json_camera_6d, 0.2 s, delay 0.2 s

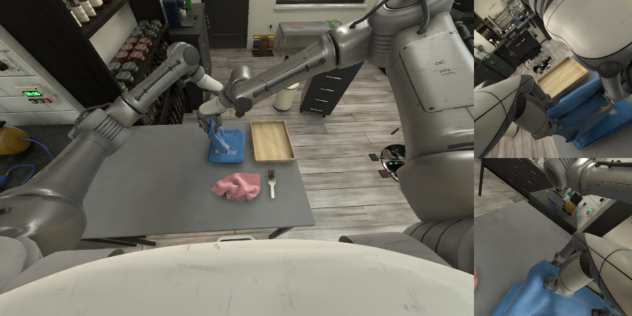R -107 -107 634, -8 54 84, -100 -3 -7, 4, tips 16 33 135, 26 52 135, 9 55 137, -11 53 132. L -96 -218 705, -7 54 84, -100 -2 -7, 4, tips 16 -33 135, 25 -53 135, 9 -53 136, -11 -53 132. Base. Camera 681, 0 -54 -84
{"right": {"position": [-0.107, -0.107, 0.634], "rotation": [0.015, 0.844, -0.537, -0.997, -0.029, -0.075], "gripper": 0.004, "thumb": [0.016, 0.033, 0.135], "index": [0.026, 0.052, 0.135], "middle": [0.009, 0.055, 0.137], "ring": [-0.011, 0.053, 0.132]}, "left": {"position": [-0.096, -0.218, 0.705], "rotation": [0.019, 0.844, -0.536, -0.998, -0.020, -0.067], "gripper": 0.004, "thumb": [0.016, -0.033, 0.135], "index": [0.025, -0.053, 0.135], "middle": [0.009, -0.053, 0.136], "ring": [-0.011, -0.053, 0.132]}, "base": [0.000, 0.000, 0.000]}

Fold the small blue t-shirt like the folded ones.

{"right": {"position": [-0.102, -0.101, 0.638], "rotation": [0.019, 0.836, -0.549, -0.950, -0.157, -0.271], "gripper": 0.001, "thumb": [0.022, 0.076, 0.115], "index": [0.019, 0.032, 0.125], "middle": [0.005, 0.040, 0.129], "ring": [-0.011, 0.052, 0.131]}, "left": {"position": [-0.092, -0.211, 0.707], "rotation": [0.012, 0.840, -0.542, -0.963, -0.136, -0.233], "gripper": 0.000, "thumb": [0.022, -0.076, 0.116], "index": [0.019, -0.030, 0.124], "middle": [0.005, -0.041, 0.129], "ring": [-0.011, -0.051, 0.131]}, "base": [0.000, 0.000, 0.000]}
